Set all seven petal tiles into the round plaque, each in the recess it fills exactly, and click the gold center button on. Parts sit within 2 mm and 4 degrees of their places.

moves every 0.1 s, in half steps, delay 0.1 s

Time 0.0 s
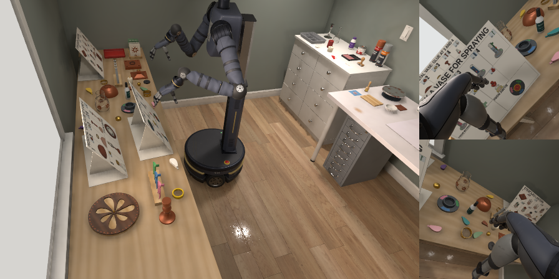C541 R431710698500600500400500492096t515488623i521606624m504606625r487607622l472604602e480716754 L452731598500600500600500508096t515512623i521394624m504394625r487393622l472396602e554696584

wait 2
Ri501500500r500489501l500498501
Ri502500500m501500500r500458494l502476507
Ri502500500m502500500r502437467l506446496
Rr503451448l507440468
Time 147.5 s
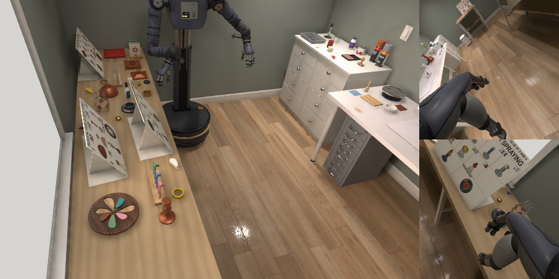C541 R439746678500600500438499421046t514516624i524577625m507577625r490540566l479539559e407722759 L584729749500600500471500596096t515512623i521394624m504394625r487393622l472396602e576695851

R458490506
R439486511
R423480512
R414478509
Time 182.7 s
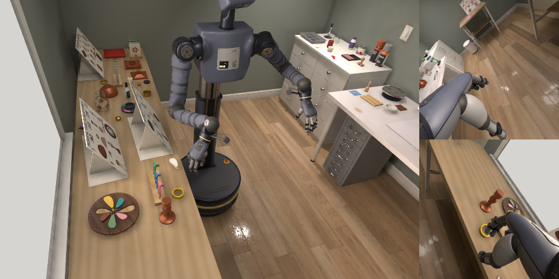C541 R503746487500600500441500419040t515519625i523574625m506574625r490540566l479539559e469722568 L646729565500600500467500594096t515512623i521394624m504394625r487393622l472396602e634695667

B427500500
B427500500
B428500499
B429500499
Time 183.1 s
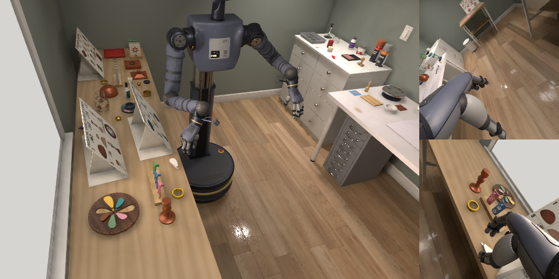C541 R492746518500600500441500419040t515519625i523574625m506574625r490540566l479539559e459722599 L635729596500600500467500594096t515512623i521394624m504394625r487393622l472396602e623695697

B430500500
B432500500
B435500500
B437500500
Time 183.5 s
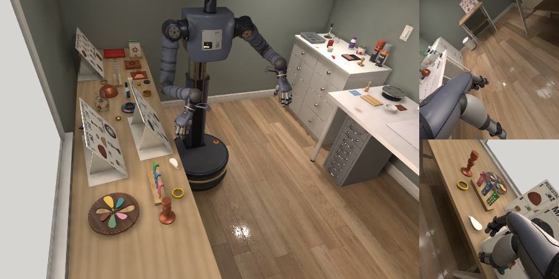C541 R482746548500600500441500419040t515519625i523574625m506574625r490540566l479539559e448722628 L625729625500600500467500594096t515512623i521394624m504394625r487393622l472396602e613695727

B440500500
B443500499
B447500499
B450500500
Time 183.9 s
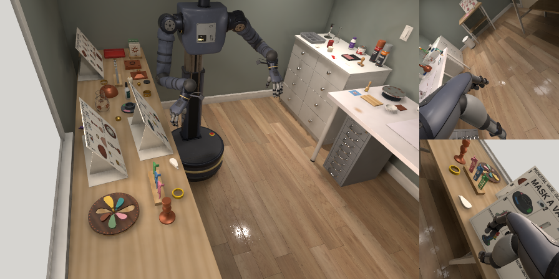C541 R473746573500600500441500419040t515519625i523574625m506574625r490540566l479539559e440722654 L616729650500600500467500594096t515512623i521394624m504394625r487393622l472396602e604695752

B454500500
B459500500
B463500500
B467500500
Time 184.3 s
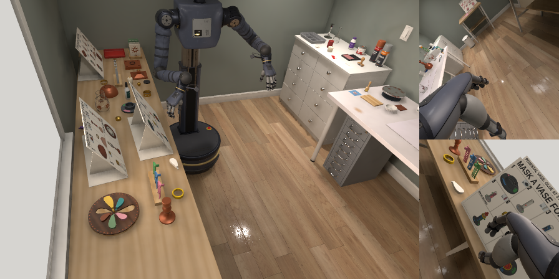C541 R467746590500600500441500419040t515519625i523574625m506574625r490540566l479539559e433722673 L610729667500600500467500594096t515512623i521394624m504394625r487393622l472396602e597695771

B472500500
B477500500
B482500500
B487500500
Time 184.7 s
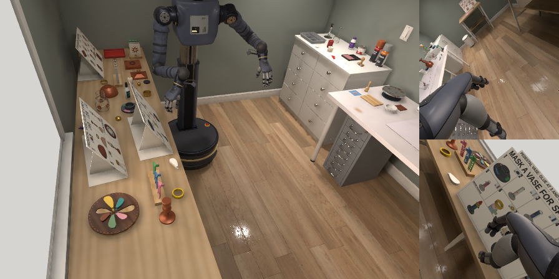C541 R462746605500600500441500419040t515519625i523574625m506574625r490540566l479539559e429722685 L605729682500600500467500594096t515512623i521394624m504394625r487393622l472396602e593695783

B493500500
hold
hold
hold
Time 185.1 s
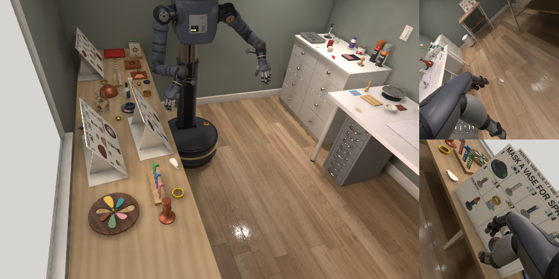C541 R461746608500600500441500419040t515519625i523574625m506574625r490540566l479539559e427722689 L604729685500600500467500595096t515512623i521394624m504394625r487393622l472396602e592695787

hold
hold
R493498507500502500500
R485498517500506500500
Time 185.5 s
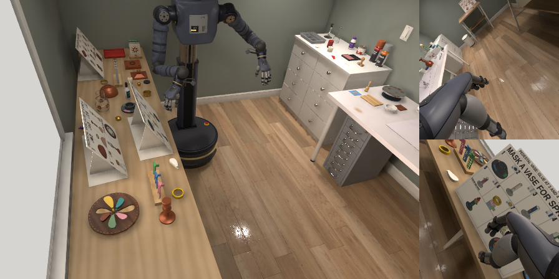C541 R461746608500600500441500419040t515519625i523574625m506574625r490540566l479539559e427722689 L604729685500600500467500595096t515512623i521394624m504394625r487393622l472396602e592695786

R472502534500510500500
R461504549500516500500
R450506563500520500500
R445506571500522500500
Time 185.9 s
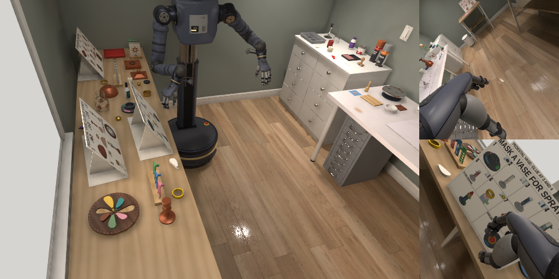C541 R455747615500600500435500424040t515519625i523574625m506574625r490540566l479539559e424723695 L604729684500600500467500594096t515512623i521394624m504394625r487393622l472396602e592695786

R444504573500522500500e465500566
R444502573500522500500
R442504573500522502500
R444504573500522502500
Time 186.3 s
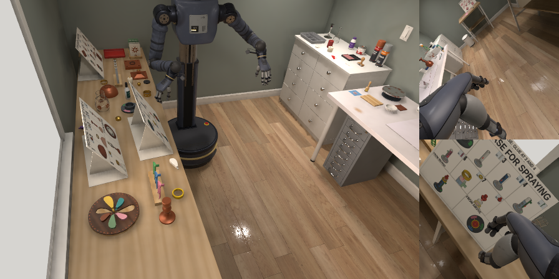C541 R445747629500600499425500434040t515519625i523574625m506574625r490540566l479539559e417724710 L604729685500600500467500594096t515512623i521394624m504394625r487393622l472396602e592695786

R443504571500522500500e473484569
R442502567502522500500
R435500560502524500500
R429496553500524500500
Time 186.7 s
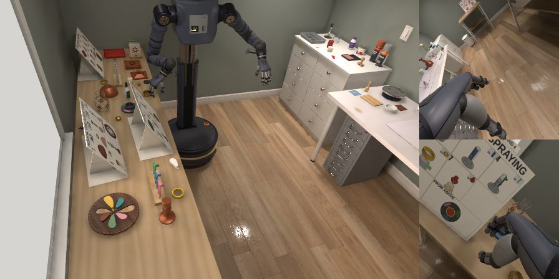C541 R432748644500600499415500448040t515519625i523574625m506574625r490540566l479539559e411720726 L604729685500600500467500594096t515512623i521394624m504394625r487393622l472396602e592695786

R423488542500512502500e458466554
R417480531500498502500
R413474522500492500500
R413470514500490500500
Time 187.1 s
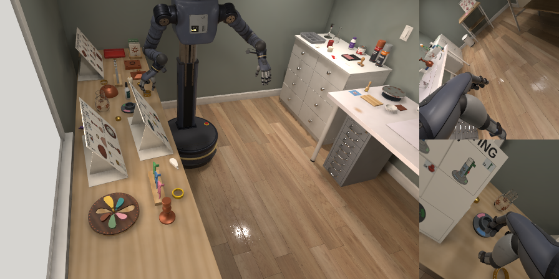C541 R413746656500600499409500458040t515519625i523574625m506574625r490540566l479539559e403713739 L604729685500600500467500595096t515512623i521394624m504394625r487393622l472396602e592695786

R415470505500490502500e445452530
R414474501500492502500
R410474500500492500500
R408470499500492500500e458450523
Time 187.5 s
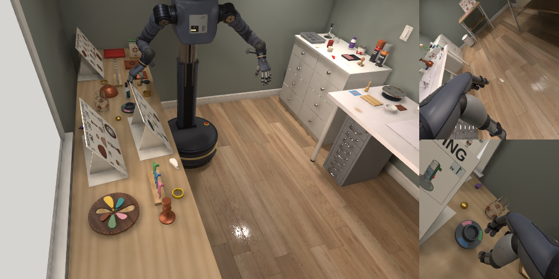C541 R394739658500600500413500452040t515519625i523574625m506574625r490540566l479539559e391702747 L604729685500600500467500595096t515512623i521394624m504394625r487393622l472396602e592695787

R413468493500490502500
R418466488500488502500
R425464481498482500500e488488502
R429462474498474500500e501508494
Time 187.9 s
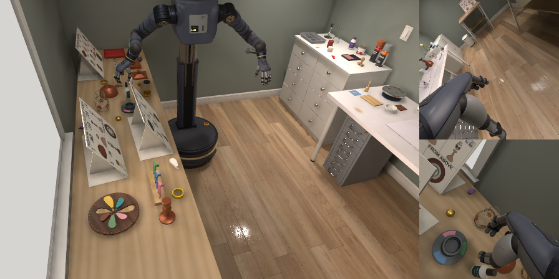C541 R377733657500600500416500446040t515519625i523574625m506574625r490540566l479539559e382692750 L604729685500600500467500594096t515512623i521394624m504394625r487393622l472396602e592695786

R432460467500468500500e486500482
R437456460500466502500e477496470
R440454455498466502500
R441454451498466500500
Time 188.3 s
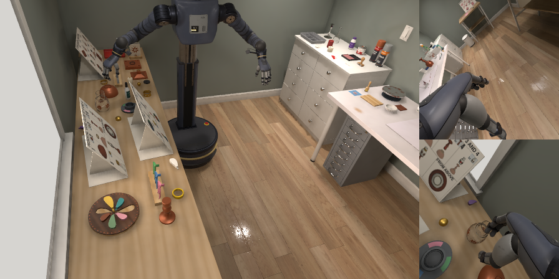C541 R360723649500600500431500427040t515519625i523574625m506574625r490540566l479539559e380692746 L604729685500600500467500594096t515512623i521394624m504394625r487393622l472396602e592695786

R442454449500466500500e454472454
R444456446500466502500e468492441
R448458445498466502500
R452464445498466500500
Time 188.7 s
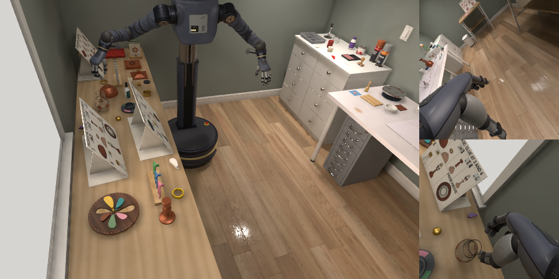C541 R347713638500600500453500412040t515519625i523574625m506574625r490540566l479539559e370687735 L604729685500600500467500595096t515512623i521394624m504394625r487393622l472396602e592695786

R459472447500466500500
R467478448500466500500
R471480447498466502500
R474484444498466502500
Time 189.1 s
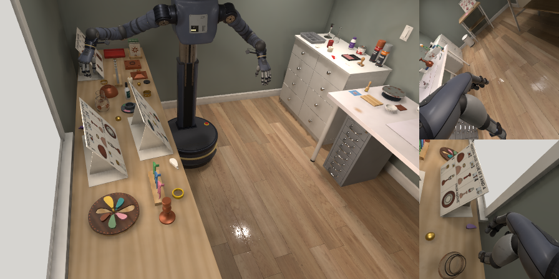C541 R338707627500600500474500403040t515519625i523574625m506574625r490540566l479539559e363681722 L604729685500600500467500595096t515512623i521394624m504394625r487393622l472396602e592694787

R478490443500466500500
R482494444500466500500
R485494446498466500500
R487492446498466500500
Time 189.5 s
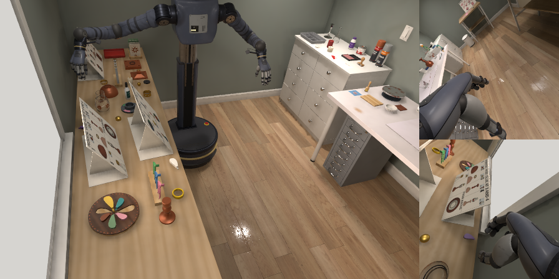C541 R333704613500600500504500400040t515519625i523574625m506574625r490540566l479539559e358673708 L604729685500600500467500594096t515512623i521394624m504394625r487393622l472396602e592694787

R489494447500468502500
R490496451500472502500
R492498459498478500500
R491498467498482500500
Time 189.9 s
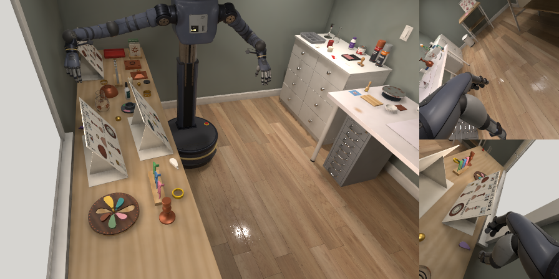C541 R330703601500600500528500404040t515519625i523574625m506574625r490540566l479539559e357664692 L604729685500600500467500594096t515512623i521394624m504394625r487393622l472396602e592694787

R492496479500488500500
R494494489498494500500
R497498496
hold
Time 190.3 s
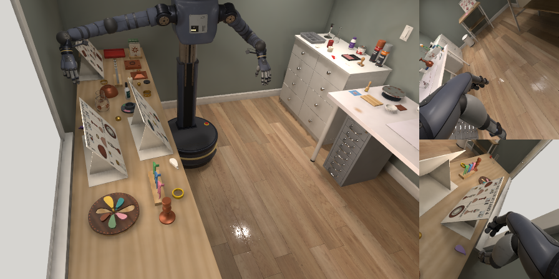C541 R328702596500600499537499407040t515519625i523574625m506574625r490540566l479539559e358656684 L604729684500600500467500594096t515512623i521394624m504394625r487393622l472396602e592694787

hold
hold
hold
R500506500e500500498 L500504500e500506500
R500514500e500508498 L500514500e500516500
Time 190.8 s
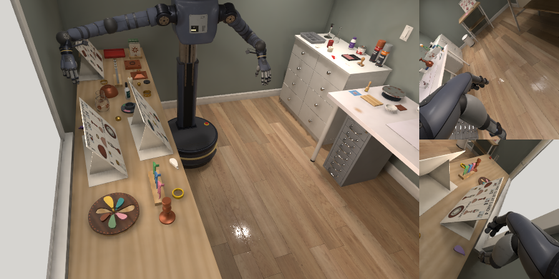C541 R328703596500600499537499407040t515519625i523574625m506574625r490540566l479539559e358656684 L604729684500600500467500595096t515512623i521394624m504394625r487393622l472396602e592694786

R500522500e500520498 L500524500e502524500
R500530500e500532498 L500532500e502532500
R500540500e500538500 L500540500e500538500
R500548500e500542498 L500546500e496542501
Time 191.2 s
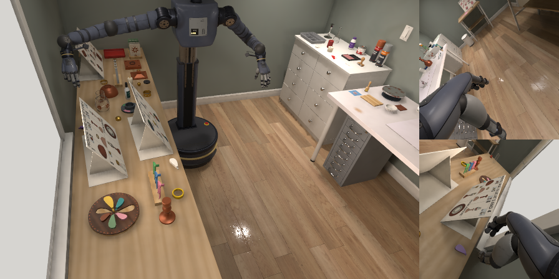C541 R328709596500600499537499407040t515519625i523574625m506574625r490540566l479539559e358660684 L604735684500600500467500595096t515512623i521394624m504394625r487393622l472396602e592699786

R500548500e502540498 L500548500e496542501
R500542500e500540498 L500542500e498540500
R500538502e500538500 L500538500e500540500
R500536500e500538500 L500536500e500538500
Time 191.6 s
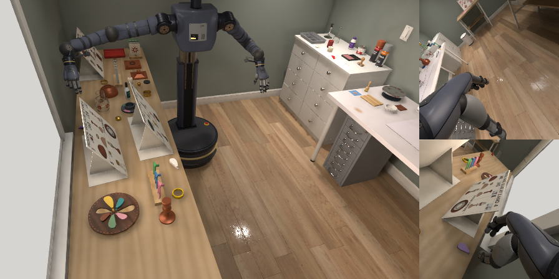C541 R328719596500600499537499407040t515519625i523574625m506574625r490540566l479539559e358669684 L604745684500600500467500594096t515512623i521394624m504394625r487393622l472396602e591709787

R500538500e500538498 L500538500e500538500
R500536500e500538498 L500538500e500538500
R500536500e500538498 L500536500e500538500
R500536500e500536498 L500534500e502536500
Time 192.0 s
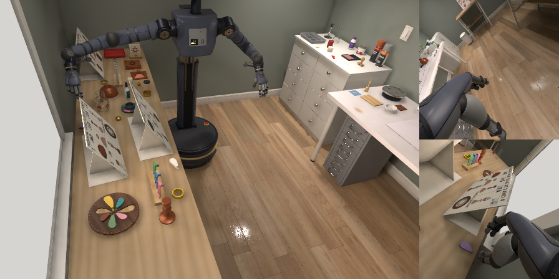C541 R328727596500600499537499407040t515519625i523574625m506574625r490540566l479539559e358678684 L604754684500600500467500594096t515512623i521394624m504394625r487393622l472396602e591717787

R500536502e500536500 L500536500e502538500
R500540500e500540500 L500540502e500540500
R500542500e502542498 L500542502e498542500
R500540500e500540498 L500540500e500540500
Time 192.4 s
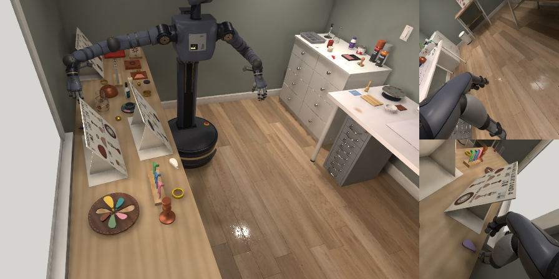C541 R328736596500600499537499407040t515519625i523574625m506574625r490540566l479539559e358686684 L604762685500600500467500594096t515512623i521394624m504394625r487393622l472396602e591726787

R500536500e500538500 L500538500e502538500
R500538500e500540498 L500538500e502540500
R500540500e500540498 L500540500e502542500
R500542500e500542500 L502542500e500544500
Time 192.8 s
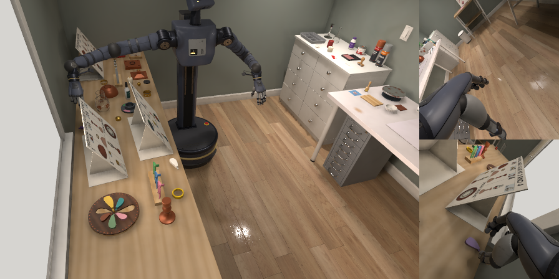C541 R328745596500600499537499407040t515519625i523574625m506574625r490540566l479539559e358695684 L604771685500600500467500594096t515512623i521394624m504394625r487393622l472396602e591734787

R500542500e500544500 L502544500e500542500
R502542500e500542500 L500542500e500542500
R500542502e500542500 L500542500e500542500
R500542500e500542498 L500540500e500542500
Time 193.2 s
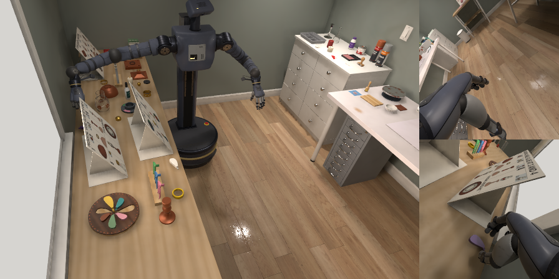C541 R328754596500600499537499407040t515519625i523574625m506574625r490540566l479539559e358705684 L604781685500600500467500594096t515512623i521394624m504394625r487393622l472396602e591744787

R500540500e500542498 L500540500e500542500
R500534500e500540498 L500534500e502540500
R500526500e500536500 L500526500e504534499
R500516500e500522500 L500516500e504522499
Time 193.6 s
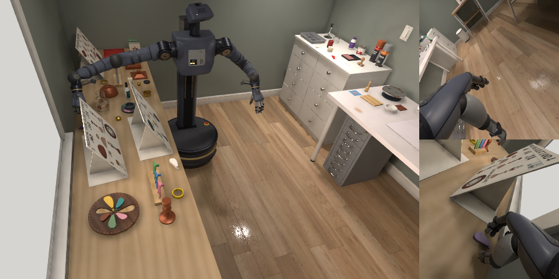C541 R328762596500600499537499407040t515519625i523574625m506574625r490540566l479539559e358714684 L604789684500600500467500594096t515512623i521394624m504394625r487393622l472396602e591753787

L500508500
hold
R500502502
hold
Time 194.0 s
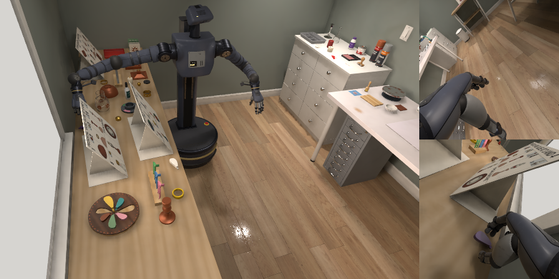C541 R328763596500600499537499407040t515519625i523574625m506574625r490540566l479539559e358717684 L604790684500600500467500595096t515512623i521394624m504394625r487393622l472396602e592756786

hold
R503506495
R504510489
R503512483502500500500
